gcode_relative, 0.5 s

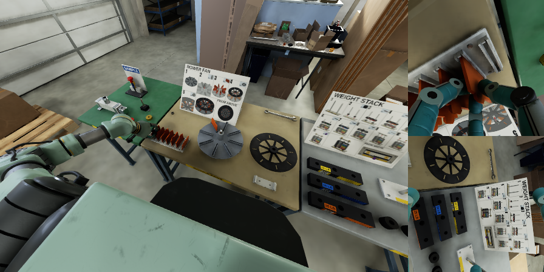R 402 -449 445, 62 26 -74, 67 -66 33, 142, tips 0 -82 147, 71 41 147, -71 41 147. L 480 471 54, 57 -4 -82, 7 100 0, 7, tips 0 11 147, 10 -6 147, -10 -6 147. Base. Head 19 52. Camera 94 24 677, 57 20 -79, 33 -94 0

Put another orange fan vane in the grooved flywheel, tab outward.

T2 G91 G1 X0.0 Y-4.2 Z45.6 A0.0 B0.0 C0.0 S0.0
T2 M100 (thumb) 0.0 -11.0 -7.4
T2 M100 (index) -15.0 7.9 -10.6
T2 M100 (middle) 15.3 8.3 -10.1
